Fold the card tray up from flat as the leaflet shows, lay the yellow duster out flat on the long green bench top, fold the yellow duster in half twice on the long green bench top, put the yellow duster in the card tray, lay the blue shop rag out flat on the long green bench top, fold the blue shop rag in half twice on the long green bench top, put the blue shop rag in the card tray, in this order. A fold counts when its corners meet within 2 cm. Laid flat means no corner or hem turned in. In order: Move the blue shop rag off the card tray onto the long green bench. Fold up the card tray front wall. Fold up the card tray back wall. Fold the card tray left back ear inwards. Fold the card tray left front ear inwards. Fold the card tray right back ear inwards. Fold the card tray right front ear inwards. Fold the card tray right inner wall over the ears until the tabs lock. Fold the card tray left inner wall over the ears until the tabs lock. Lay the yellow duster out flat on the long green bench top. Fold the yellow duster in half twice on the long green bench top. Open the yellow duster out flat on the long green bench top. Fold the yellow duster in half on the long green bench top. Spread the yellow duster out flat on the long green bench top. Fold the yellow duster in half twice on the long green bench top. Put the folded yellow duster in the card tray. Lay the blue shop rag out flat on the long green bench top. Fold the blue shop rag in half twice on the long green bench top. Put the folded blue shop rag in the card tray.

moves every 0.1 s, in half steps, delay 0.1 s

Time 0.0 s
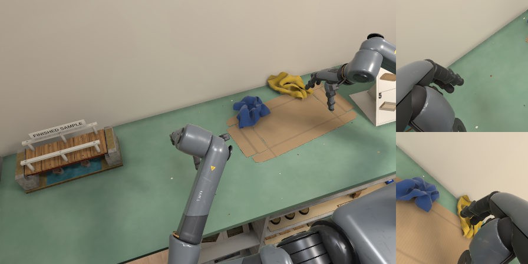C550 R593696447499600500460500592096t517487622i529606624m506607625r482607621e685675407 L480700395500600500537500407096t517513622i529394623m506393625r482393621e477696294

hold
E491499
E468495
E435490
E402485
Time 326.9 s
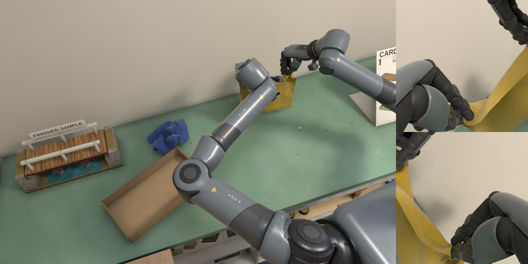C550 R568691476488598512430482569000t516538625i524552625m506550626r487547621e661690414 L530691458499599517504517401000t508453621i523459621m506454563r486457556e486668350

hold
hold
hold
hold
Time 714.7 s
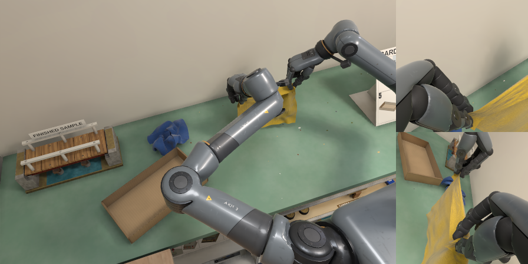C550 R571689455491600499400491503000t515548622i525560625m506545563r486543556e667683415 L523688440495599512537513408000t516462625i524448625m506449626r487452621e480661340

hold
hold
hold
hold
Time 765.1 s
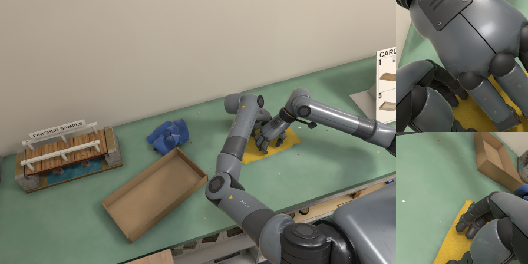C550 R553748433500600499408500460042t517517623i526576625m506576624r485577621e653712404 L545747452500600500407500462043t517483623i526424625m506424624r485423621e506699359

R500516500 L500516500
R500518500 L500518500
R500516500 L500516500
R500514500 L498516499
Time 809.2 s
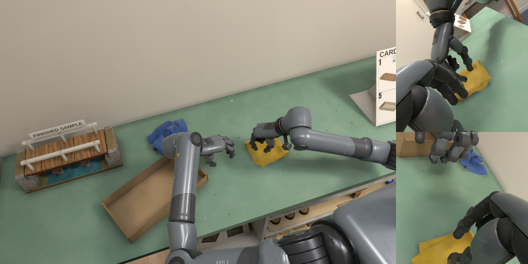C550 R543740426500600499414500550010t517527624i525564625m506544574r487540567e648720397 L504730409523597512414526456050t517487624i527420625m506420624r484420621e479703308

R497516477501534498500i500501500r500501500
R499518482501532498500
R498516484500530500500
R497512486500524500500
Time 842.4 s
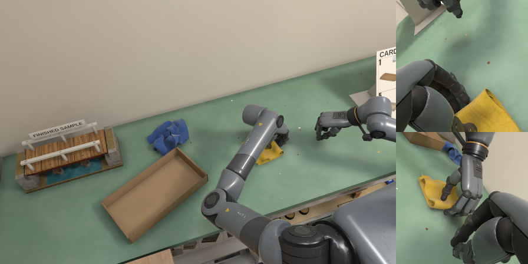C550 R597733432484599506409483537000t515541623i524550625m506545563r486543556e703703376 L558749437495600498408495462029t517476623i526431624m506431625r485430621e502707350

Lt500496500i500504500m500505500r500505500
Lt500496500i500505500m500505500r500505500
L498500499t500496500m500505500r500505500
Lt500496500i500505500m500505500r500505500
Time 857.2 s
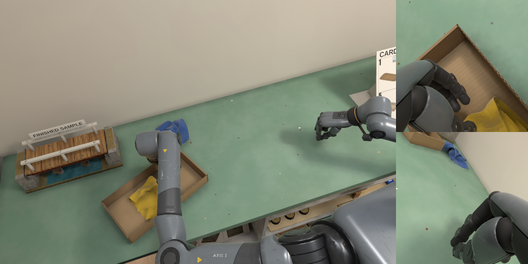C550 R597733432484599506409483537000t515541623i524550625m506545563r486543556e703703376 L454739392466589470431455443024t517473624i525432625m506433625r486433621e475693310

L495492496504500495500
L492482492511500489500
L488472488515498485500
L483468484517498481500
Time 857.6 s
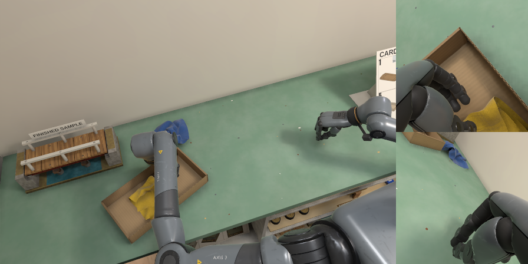C550 R597733432484599506409483537000t515541623i524550625m506545563r486543556e703703376 L453737391471592475429462441024t517473624i525432625m506433625r486433621e475693308

L474472479518498482500
L463478474518496482500
L455484468517494481500
L451492467516494483500e498492478
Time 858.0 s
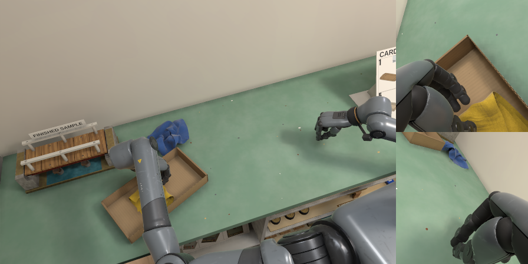C550 R597733432484599506409483537000t515541623i524550625m506545563r486543556e703703376 L447731387485598488426481435024t517473624i525433625m506433625r486433621e474692302

L449494466512494486500
L450494464512492486500
L455496468512492486500
L459496472512494488500
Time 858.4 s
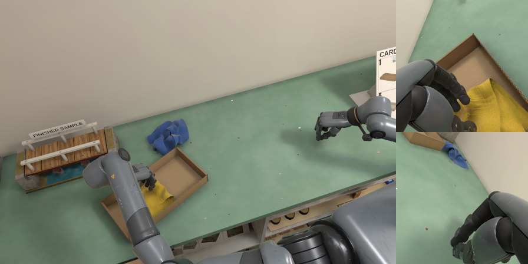C550 R597733432484599506409483537000t515541623i524550625m506545563r486543556e703703376 L437730379497600498429496430024t517473624i525433625m506433625r486433621e474691299

L470496479508496490500
L478498484507498494500
L488500493
hold
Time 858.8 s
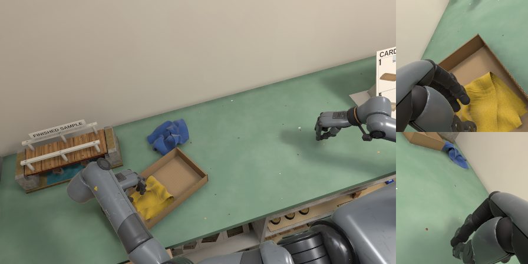C550 R597733432484599506409483537000t515541623i524550625m506545563r486543556e703703376 L431730375504600504430505428024t517473624i525433625m506433625r486433621e474690299

hold
hold
Lt504499500i500496501
Lt527487498i502478500m500488503r500494502
Lt546468486i505450492m500458503r498482503
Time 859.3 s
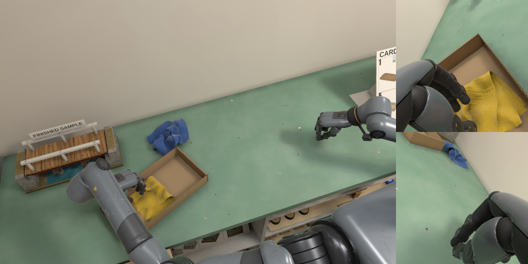C550 R597733432484599506409483537000t515541623i524550625m506545563r486543556e703703376 L431730375503600504430505428025t519473624i526430625m506432625r486433621e474690299

Lt547450470i506440480m500429488r496453497
Lt523441458i505452476m500432477r494439484
Lt495450462i503472479m500459478r495445475
Lt486470477i502487487m500485487
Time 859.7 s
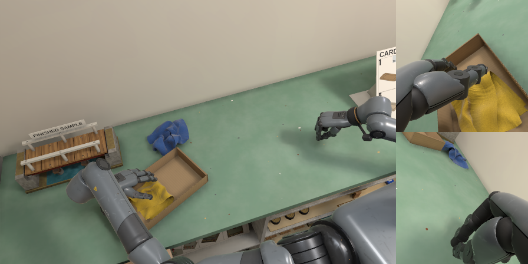C550 R597733432484599506409483537000t515541623i524550625m506545563r486543556e703703376 L431730375503600504430505428038t574418589i532367606m506358613r481378615e474690299

Lt490490494i500498498m500498497
Lt497505505i497522518m500520512r501505504
Lt494520512i494556530m500566517r504544520
Lt485534511i492581523m500596487r508587503
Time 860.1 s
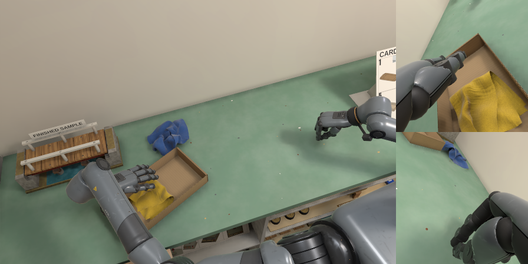C550 R597733432484599506409483537000t515541623i524550625m506545563r486543556e703703376 L431730375503600504430505428018t560401579i532371610m506363614r479363604e474690299

Lt472544504i493570508m500580460r507588466
Lt469540495i496540498m500540456r504556448
Lt479524495
Lt489512496i500503499m500503492
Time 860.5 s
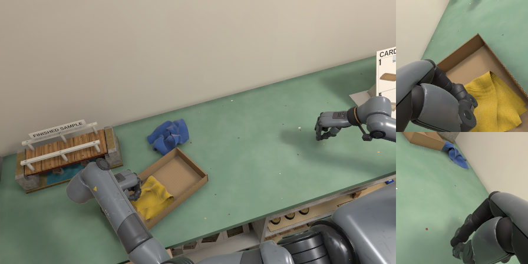C550 R597733432484599506409483537000t515541623i524550625m506545563r486543556e703703376 L431730375503600504430505428000t535447587i523454623m506455582r487458574e474690299

Lt490506494i500498501m500501495r500501496
L500504500t490504495i501494503
L496512498497502501500t490504494
L493524497497506501500t490502494
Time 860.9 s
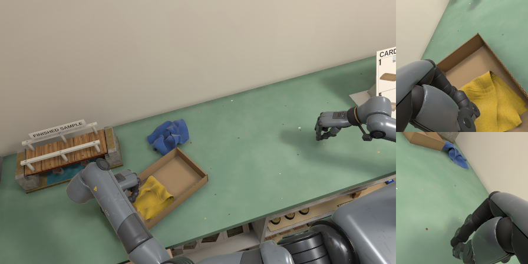C550 R597733432484599506409483537000t515541623i524550625m506545563r486543556e703703376 L431730375503600504430505429000t534453587i523462620m506457575r487460567e474691299

L491534496497508503500t490502495
L491540496496508505500t490502494
L493538497497508503500t490502496
L495538496497508503500t490502494
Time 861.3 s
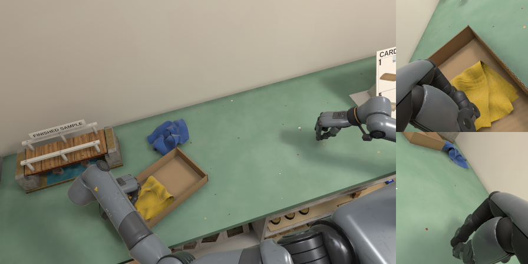C550 R597733432484599506409483537000t515541623i524550625m506545563r486543556e703703376 L429738375501600501426502433000t534453587i523463619m506457575r487460567e474692302

L497534497t490502496
L496530498499504502500t490502494
L496522498t490502496
L498512499t490502494
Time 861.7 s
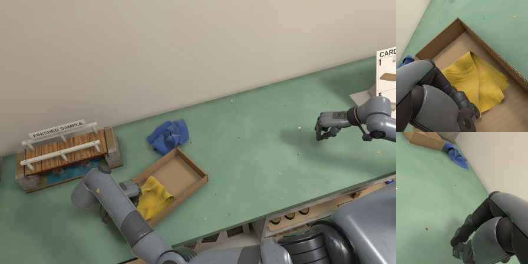C550 R597733432484599506409483537000t515541623i524550625m506545563r486543556e703703376 L428745374500600500424500435000t534453587i523463619m506457575r487460567e475694306

Lt490502496
Lt490502494
L500500500t490502496
Lt490502494
L502504501t490502496
L506510502t490502494
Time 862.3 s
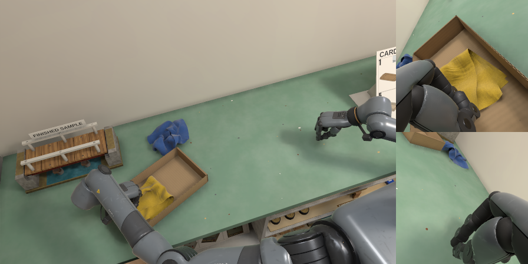C550 R597733432484599506409483537000t515541623i524550625m506545563r486543556e703703376 L427746374500600500424500435000t534453587i523463619m506457575r487460567e475694306

L507514503499502502500t490502496
L507516503t490502494
L505514504t490502496
Lt490502494
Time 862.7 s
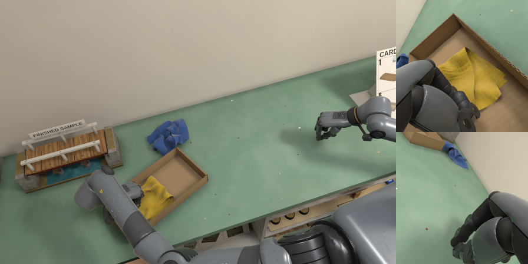C550 R597733432484599506409483537000t515541623i524550625m506545563r486543556e703703376 L429749375499600500423499436000t534453587i523463619m506457575r487460567e476695306

L500500500t490502496
Lt490502494
Lt490502496
L500502500t490502494
L500506500t490502496
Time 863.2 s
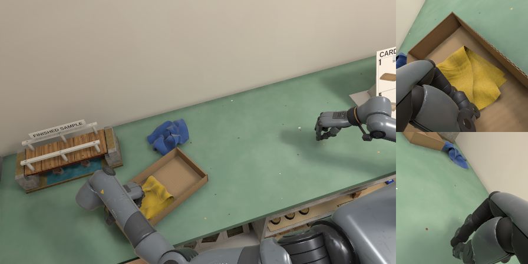C550 R597733432484599506409483537000t515541623i524550625m506545563r486543556e703703376 L429749375499600500423499436000t534453587i523463619m506457575r487460567e476696306

L500506500t490502494
L500504500t490502496
Lt490502494
L500502500t490502496
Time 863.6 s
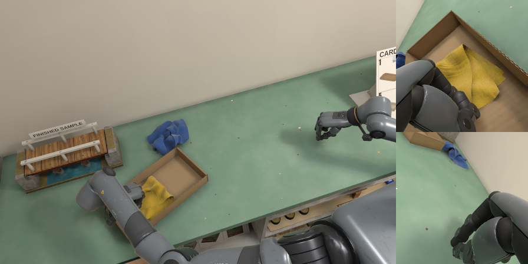C550 R597733432484599506409483537000t515541623i524550625m506545563r486543556e703703376 L429751375499600500423499436000t534453587i523463619m506457575r487460567e476696307

Lt490502494i501488505
Lt490502496i501487505
Lt490502494i501486506
Lt490502496i501484506
Lt490502494i501483507
Lt490502496i502482507
L503502497t490502494i502481507
L506502492t490502496i502479507
L509502489t490502494i502479507
L509502489t490502496i502478507
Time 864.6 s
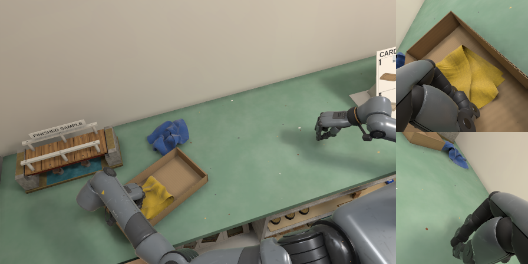C550 R597733432484599506409483537000t515541623i524550625m506545563r486543556e703703376 L429750374499600500423499436000t534453587i523462620m506457575r487460567e476696305

L507502488t490502494i502477507
L507502488t490502495i502476507
L509502489i502475507
L510502487t491502493i502475507
